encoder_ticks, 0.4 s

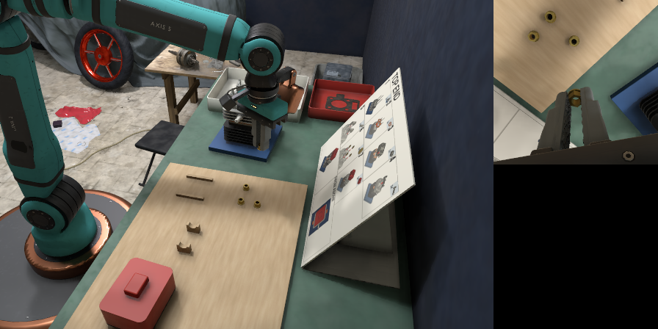R joints 13 1 103 0 75 -51, 649 -140 913, 1 0 -100, -62 79 -1, 12. Camera 543 -861 1442, 8 77 -63, 100 -10 0
2199,2062,3224,2047,2900,1464,12

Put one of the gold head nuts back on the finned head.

2141,2047,3184,2050,2960,891,7
